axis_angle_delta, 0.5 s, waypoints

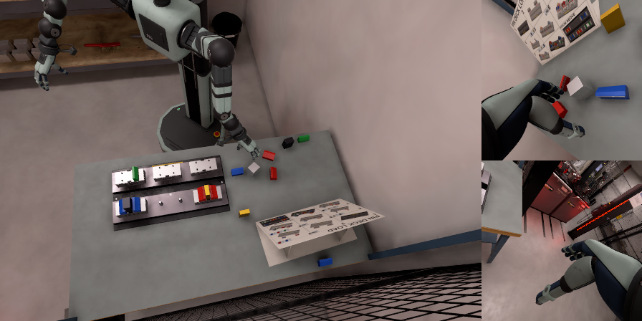R 539 -158 1178, 0 0 -100, 100 0 0, 81, tips 13 -10 103, 18 89 104, 3 90 105, -11 90 102. L 258 598 982, -7 -1 -100, 8 -100 1, 70, tips 13 2 105, 18 -81 106, 4 -81 106, -11 -81 102. Base. Camera 788 820 2129, -38 -17 -91, -56 82 8

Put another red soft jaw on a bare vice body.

right position: 0.0 0.0 0.0; rotation: 0.99 -0.01 -0.12 0.1
left position: -8.3 7.5 -3.1; rotation: 0.08 -0.33 0.94 11.9; gripper: 7.0; thumb: 0.0 0.0 0.0; index: 0.0 0.0 0.0; middle: 0.0 0.0 0.0; ring: 0.0 0.0 0.0
base: 0.0 0.0 0.0
